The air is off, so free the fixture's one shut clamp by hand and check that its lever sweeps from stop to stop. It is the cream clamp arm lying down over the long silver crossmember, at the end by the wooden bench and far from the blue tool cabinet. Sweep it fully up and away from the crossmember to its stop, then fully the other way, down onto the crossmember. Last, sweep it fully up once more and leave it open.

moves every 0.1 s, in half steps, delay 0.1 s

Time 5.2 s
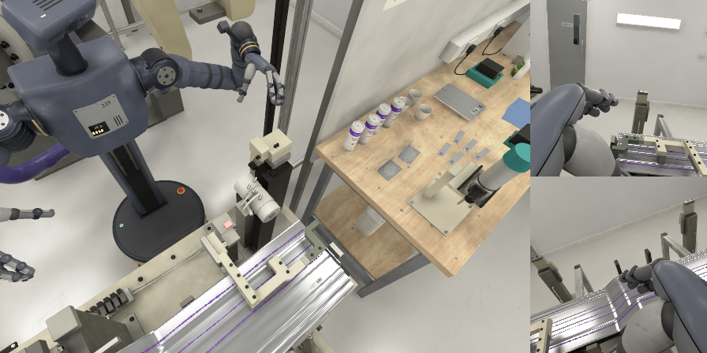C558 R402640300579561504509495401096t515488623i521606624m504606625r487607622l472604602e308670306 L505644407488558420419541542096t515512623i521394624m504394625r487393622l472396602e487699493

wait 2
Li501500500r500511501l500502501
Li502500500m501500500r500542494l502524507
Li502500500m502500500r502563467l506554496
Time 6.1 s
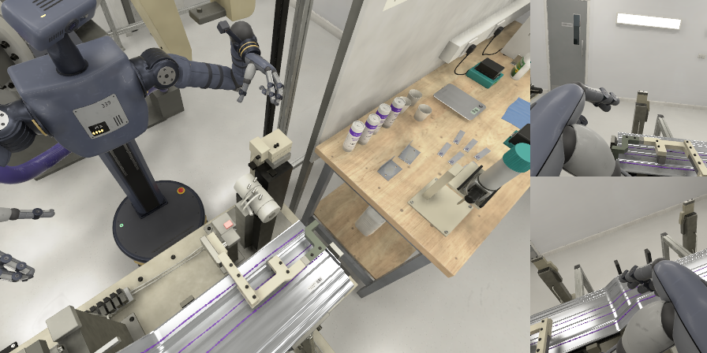C558 R402640300579561504509495401096t515488623i521606624m504606625r487607622l472604602e308670306 L505644407488558420419541542096t515512623i523394624m506394625r490460574l479462576e487699493

Lr500500498l500498495
R500496500 L500494500r500499496l501499497
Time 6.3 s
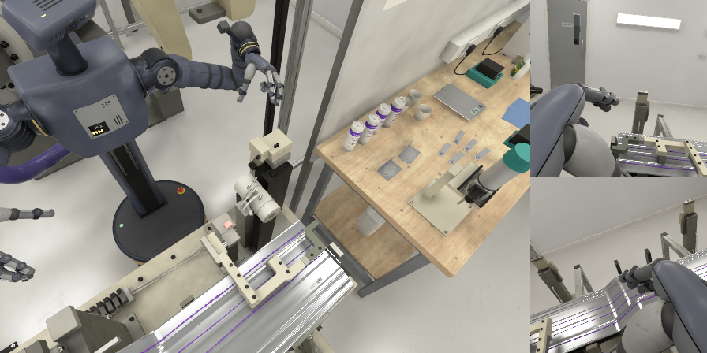C558 R402640300579561504509495401096t515488623i521606624m504606625r487607622l472604602e308670306 L505644407488558420419541542096t515512623i523394624m506394625r490460570l478462563e487699493

R500484500e500484500 L500482500e500484500
R500468500e498466501 L500468500r500500498l500500499e497468500
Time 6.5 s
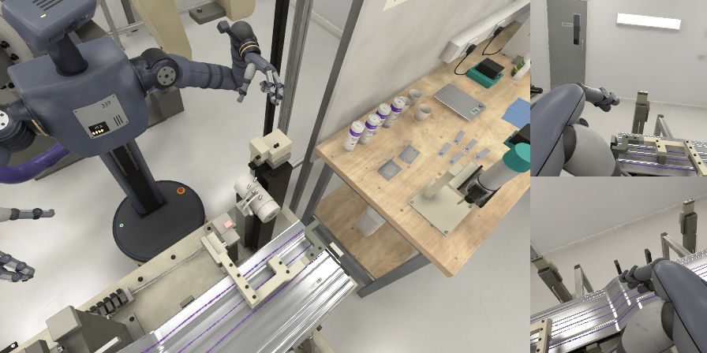C558 R402640300579561504509495401096t515488623i521606624m504606625r487607622l472604602e308670306 L505644407488558420419541542096t515512623i523394624m506394625r490460569l479461561e487698493

R498454501e500454500 L498456501r500500499e500458500
R498446501e508452497 L498448501e507448502
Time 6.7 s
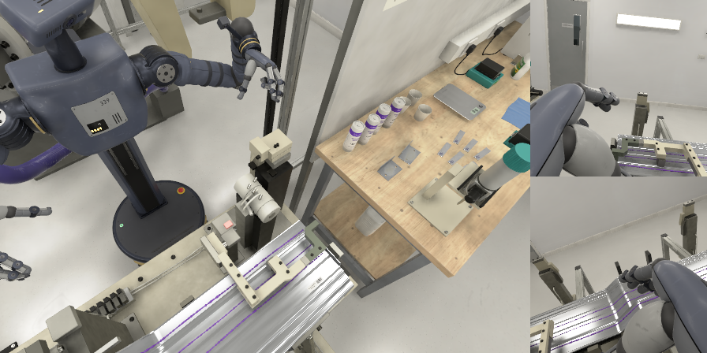C558 R403636300579561504509495401096t515488623i521606624m504606625r487607622l472604602e309666306 L505640407488558420419541542096t515512623i523394624m506394625r490460567l479461560e487694493

R500452500e508456497 L500452500e504452502
R500458500e502458499 L500458500e500458500
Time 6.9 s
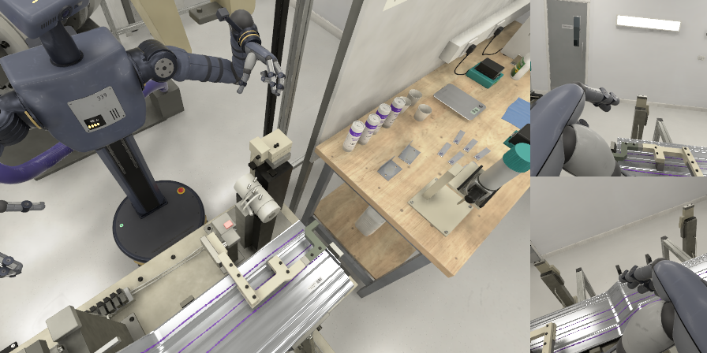C558 R402630300579561504509495401096t515488623i521606624m504606625r487607622l472604602e309661306 L505634407488558420419541542096t515512623i523394624m506394625r490460566l479461560e487689493

R500460500e498460501 L499460498e500460500
R500460500e498460501 L499460498e500462500
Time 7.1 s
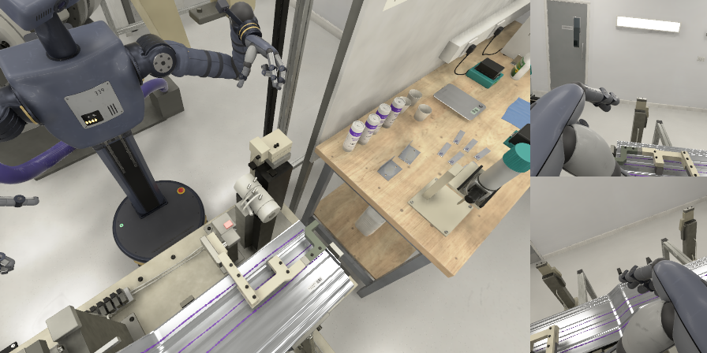C558 R402625300579561504509495401096t515488623i521606624m504606625r487607622l472604602e309656306 L505629407488558420419541542096t515512623i523394624m506394625r490460566l479461560e487684493

R498460501e500460500 L500460500e500460500
R498462501e498462501 L500464500e497464500
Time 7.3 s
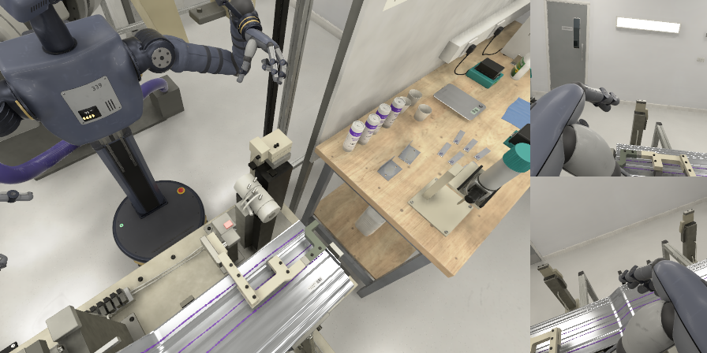C558 R403621300579561504509495401096t515488623i521606624m504606625r487607622l472604602e309652306 L505625407488558420419541542096t515512623i523394624m506394625r490460566l479461560e488679493

R500472500e491466504 L500472500e493474498
R502488499e492484503
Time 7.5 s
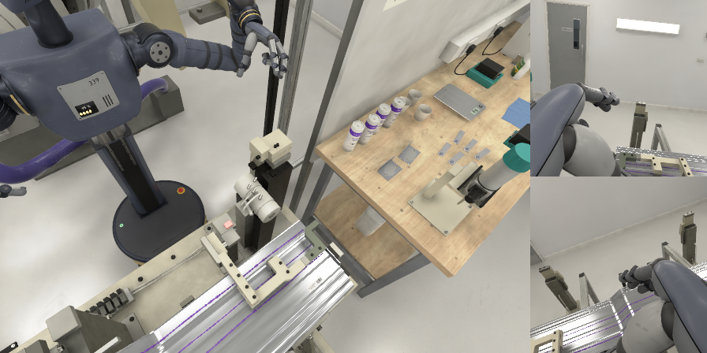C558 R402616300579561504509495401096t515488623i521606624m504606625r487607622l472604602e309648306 L505621407488558420419541542096t515512623i523394624m506394625r490460566l479461560e487675493

R500498500e498496501
hold
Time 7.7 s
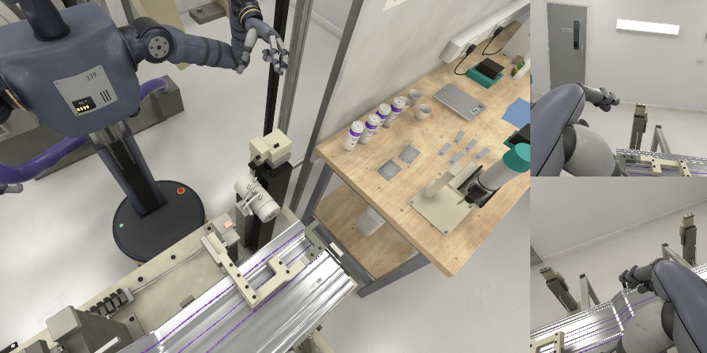C558 R402615300579561504509495401096t515488623i521606624m504606625r487607622l472604602e308645306 L505619407488558420419541542096t515512623i523394624m506394625r490460566l479461560e486674493

hold
hold
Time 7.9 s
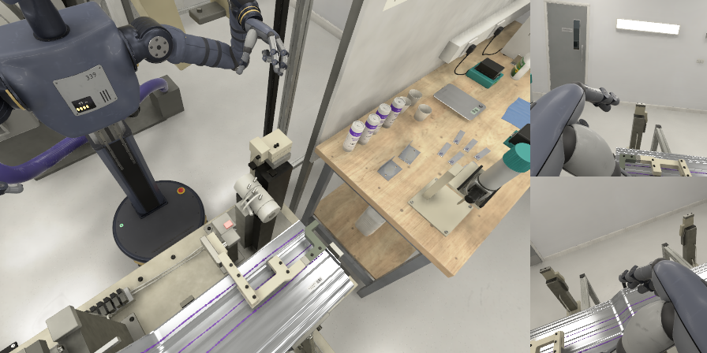C558 R402615300579561504509495401096t515488623i521606624m504606625r487607622l472604602e308645306 L505619407488558420419541542096t515512623i523394624m506394625r490460566l479461560e486674492

L498510491502500499500t500497501i500506501m500503500
L498526477503500498500t500489501i500515501m500512500
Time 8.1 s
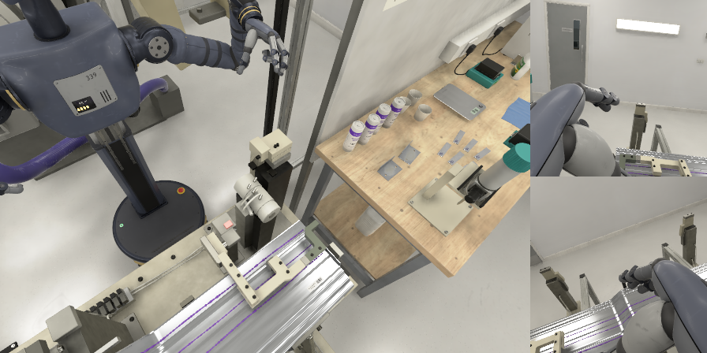C558 R403615300579561504509495401096t515488623i521606624m504606625r487607622l472604602e308645306 L505619407488558420419541542096t515512623i523394624m506394625r490460566l479461560e486674493

L500550453505500496500t500488501i500514501m500512500
L500570433507500492500t500488500i501511500m500512500
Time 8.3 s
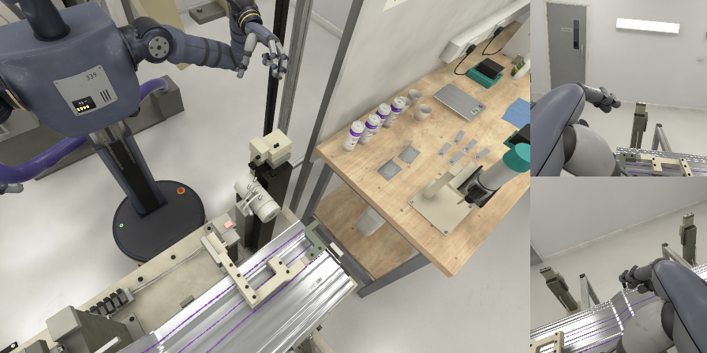C558 R402615300579561504509495401096t515488623i521606624m504606625r487607622l472604602e308645306 L505622404488559420419541542092t515508624i523403626m506399625r490460566l479461560e486675492

L500576423508500491500t500489500i501509500m500512500
L501574420510500490500t500494500i500504500m500510500
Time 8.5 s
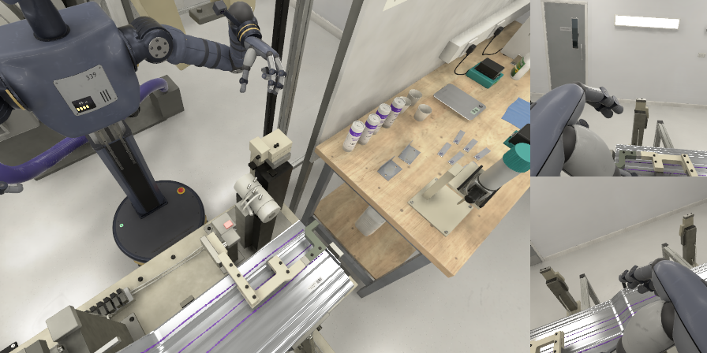C558 R402615300579561504509495401096t515488623i521606624m504606625r487607622l472604602e308645306 L505630397490562422420542544075t515499624i523411626m506407625r490460566l479461560e485677492

L499572418511500492500t500494500i500503500m500505500
L500568416511500492500t500495500i500502500
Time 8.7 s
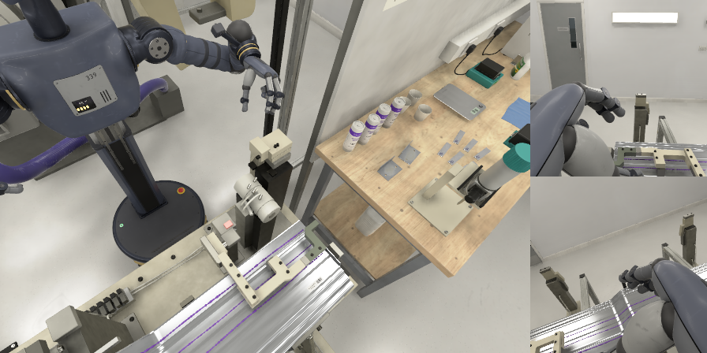C558 R402615300579561504509495401096t515488623i521606624m504606625r487607622l472604602e308645306 L505638388492565425422543546063t515493624i524415626m506415625r490460566l479461560e485676492

L502564414510500490500t501483499i499509499m500506499r500500498l500500498e528496454
L505562412512500489500t500496500i500502500m500503500r500500499l500500499e525516432
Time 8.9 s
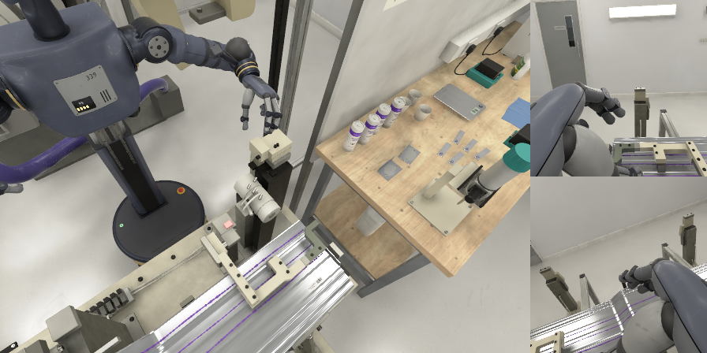C558 R402615300579561504509495401096t515488623i521606624m504606625r487607622l472604602e308645306 L505646379494569428423543548059t515491624i524416626m506416625r490460566l479461560e488674489

L504560408512500489500t500503500i500498500m501500500r500500501l501500500
L501556407512500489500r500500501
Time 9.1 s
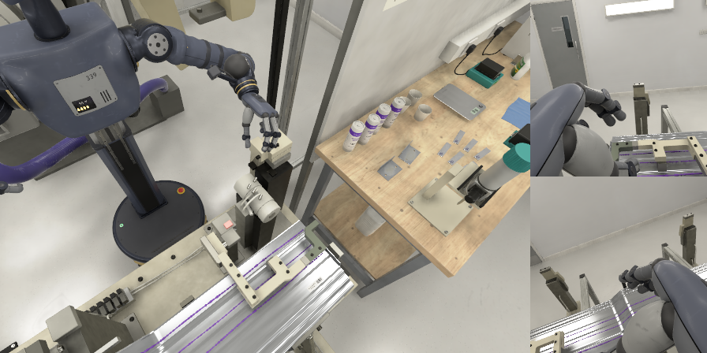C558 R402615300579561504509495401096t515488623i521606624m504606625r487607622l472604602e308645306 L506653370496572431425544550046t516482624i523421625m506420625r490460565l478461559e491676482

L500556406513500488500m500498500l500500501
L502554404513500488500
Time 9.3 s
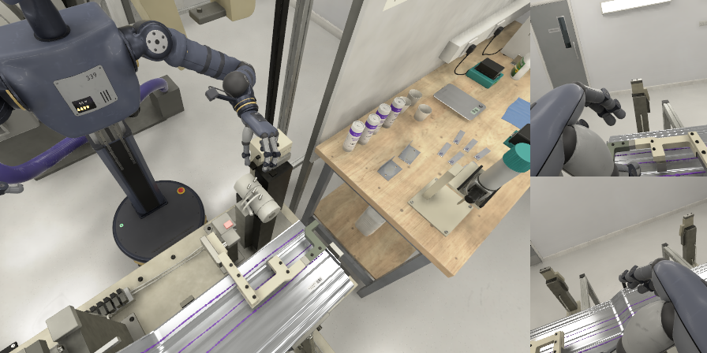C558 R403615300579561504509495401096t515488623i521606624m504606625r487607622l472604602e308645306 L506660360499576434427544552055t515488624i524418625m507418625r490460566l479461559e492679472

L503552406513500488500
L504552405515500487500
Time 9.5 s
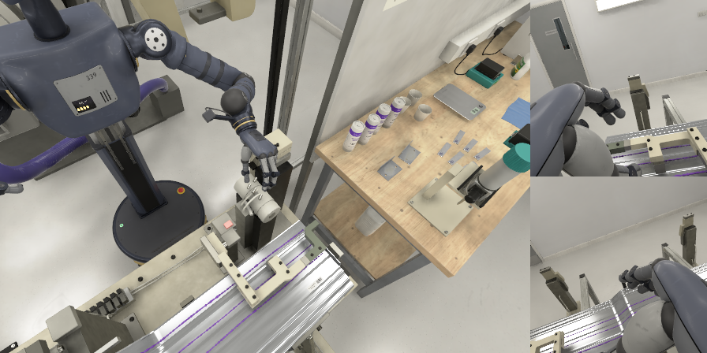C558 R402615300579561504509495401096t515488623i521606624m504606625r487607622l472604602e308645306 L506666349502579439429545555056t515489624i524417625m506417625r490460566l479461560e492683461

L506552404515500487500
L509552404515500487500
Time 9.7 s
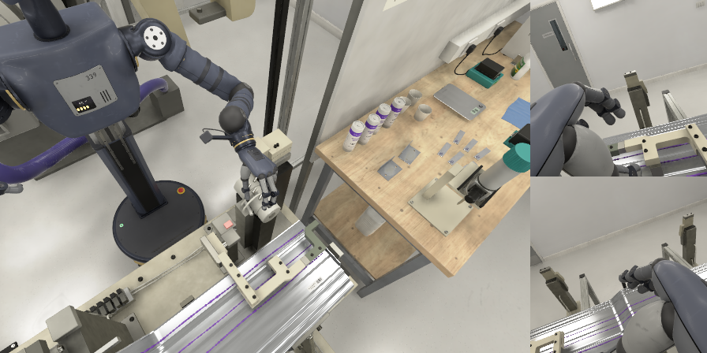C558 R402615300579561504509495401096t515488623i521606624m504606625r487607622l472604602e308645306 L507672339506582443432545558056t515489624i524417625m506417625r490460566l478461560e491685451

L512556404517500485500
L512558404515500484500
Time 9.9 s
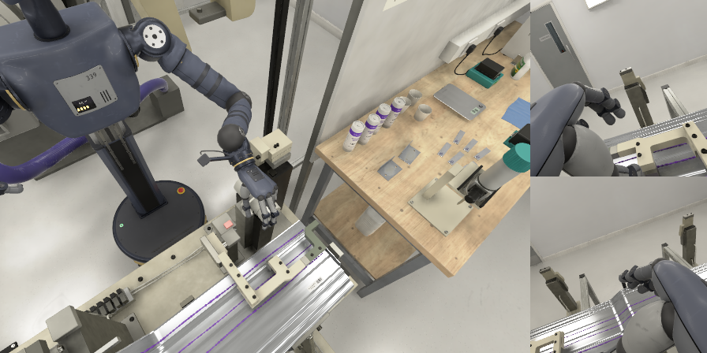C558 R402615300579561504509495401096t515488623i521606624m504606625r487607622l472604602e308645306 L508678328510585448434545561057t515489624i524417625m506417625r490460566l478461560e489685441

L512562409515500484500
L516566417518500484500
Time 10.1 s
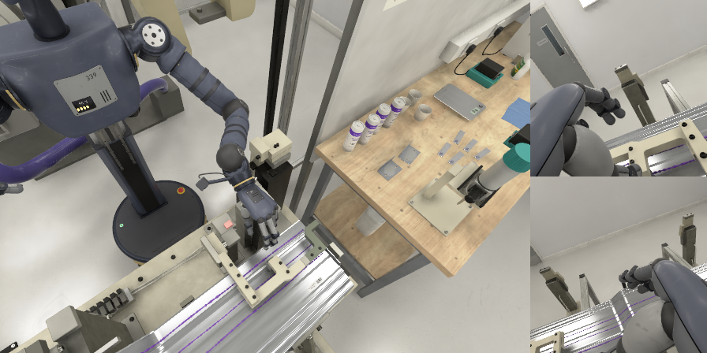C558 R402615300579561504509495401096t515488623i521606624m504606625r487607622l472604602e308645306 L509685318515587454437544564057t515489624i524417625m506417625r490460566l478461560e487685431

L517566433517500485500
L518562450513500488500
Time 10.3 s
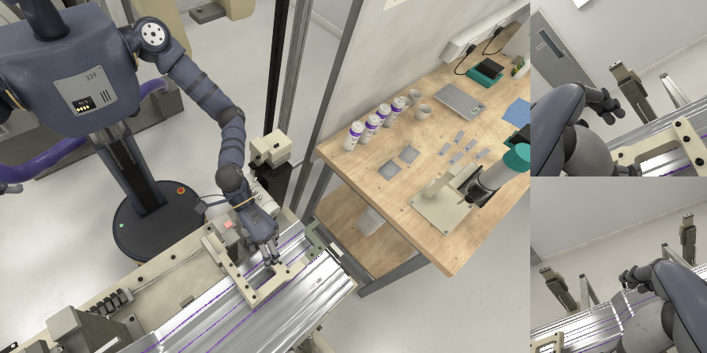C558 R402615300579561504509495401096t515488623i521606624m504606625r487607622l472604602e308645306 L511693309520590460440543567057t515489624i524417625m506417625r490460566l478461560e484684422

L513546471508500491500e487490469
L509528486505500494500
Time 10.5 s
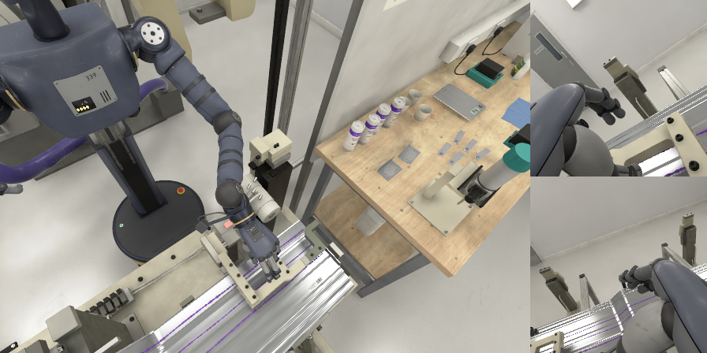C558 R402615299579561504509495401096t515488623i521606624m504606625r487607622l472604602e308645306 L513700303524591465442542570057t515489624i524417625m506417625r490460566l478461560e481683417

L506514495
hold
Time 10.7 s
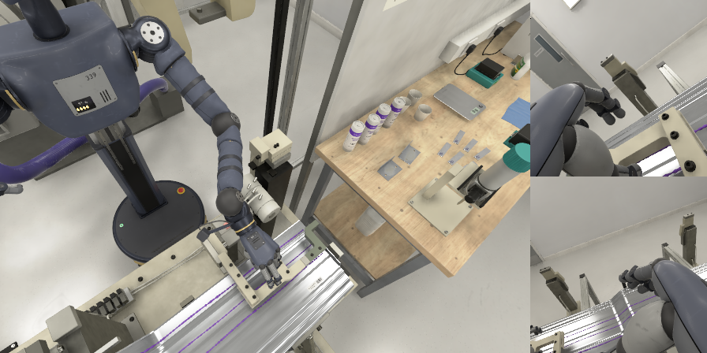C558 R402615300579561504509495401096t515488623i521606624m504606625r487607622l472604602e308645306 L514704301526591467443542571057t515489624i524417625m506417625r490460566l478461560e481682415

hold
hold
L505510496
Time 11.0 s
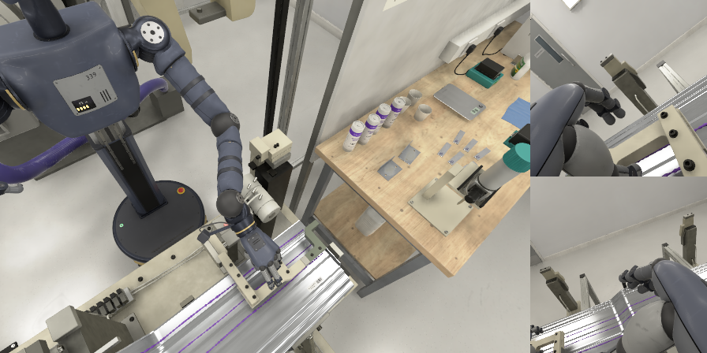C558 R402615300579561504509495401096t515488623i521606624m504606625r487607622l472604602e308645306 L514704301527591467444542571057t515489624i524417625m506417625r490460566l478461560e480682414

L508524491
L511538484
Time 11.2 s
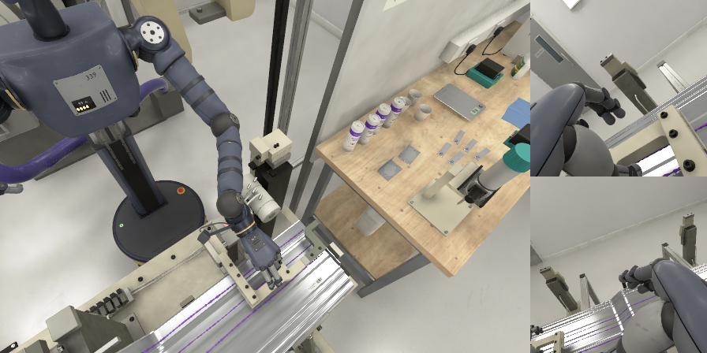C558 R402615300579561504509495401096t515488623i521606624m504606625r487607622l472604602e308645306 L515705301527591467443542571057t515489624i524417625m506417625r490460566l478461560e480682414

L515546479
L516550478
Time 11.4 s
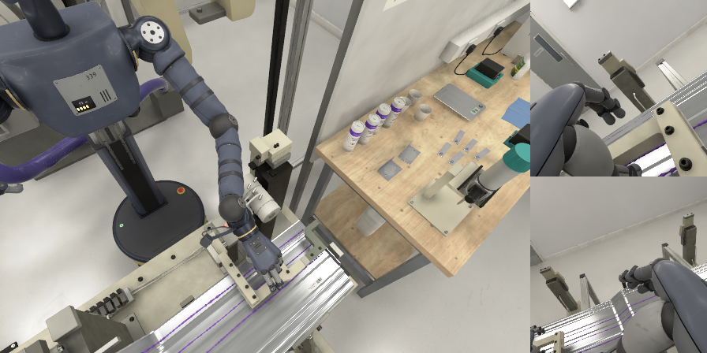C558 R402615300579561504509495401096t515488623i521606624m504606625r487607622l472604602e308645306 L516709299526591467443542571057t515489624i524417625m506417625r490460566l478461560e479682412

L513546481
L509534488
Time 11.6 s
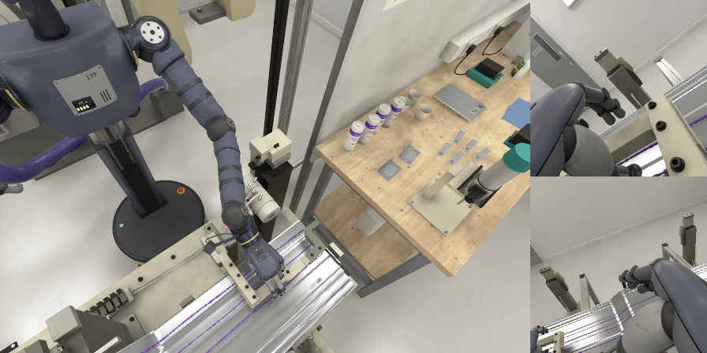C558 R402615300579561504509495401096t515488623i521606624m504606625r487607622l472604602e308645306 L518715297526591467443542571057t515489624i524417625m506417625r490460566l478461560e477682409

L505520494
L504510499
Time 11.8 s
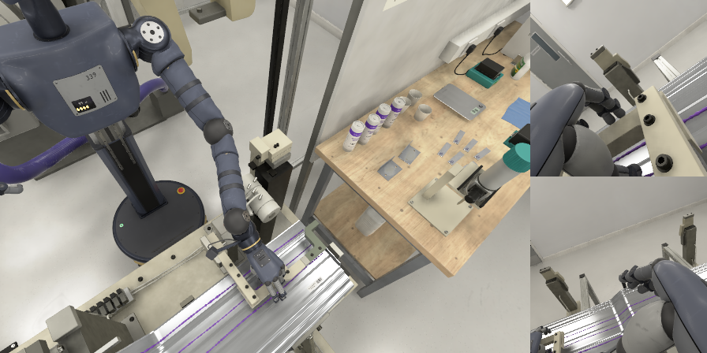C558 R402615299579561504509495401096t515488623i521606624m504606625r487607622l472604602e308645306 L519719295526591467443542571057t515489624i524417625m506417625r490460566l478461560e475681407

hold
L500502500
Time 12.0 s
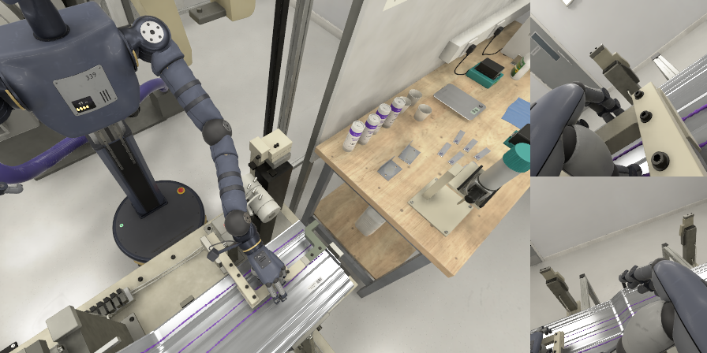C558 R402615300579561504509495401096t515488623i521606624m504606625r487607622l472604602e308645306 L519720295526591467443542571057t515489624i524417625m506417625r490460566l478461560e474681406

hold
Lt500495500i500504500m500504500
Lt500494500i500505500m500505500
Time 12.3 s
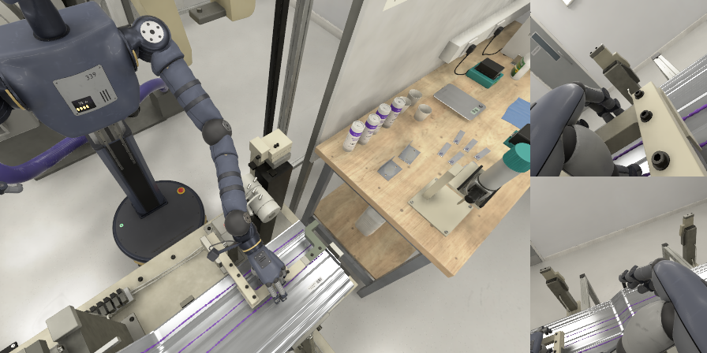C558 R402615300579561504509495401096t515488623i521606624m504606625r487607622l472604602e308645306 L519720295527591467443542571057t515489624i524417625m506417625r490460566l478461560e474681406

Li500505500m500505500
Lt500496500i500505500m500505500
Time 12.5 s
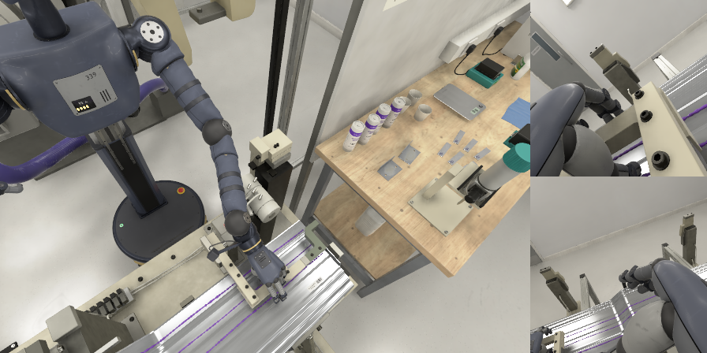C558 R402615300579561504509495401096t515488623i521606624m504606625r487607622l472604602e308645306 L519720295527591467443542571050t515486624i524420625m506420625r490460566l478461560e474681406

Lt500496500i500505500m500505500
Li500505500m500505500
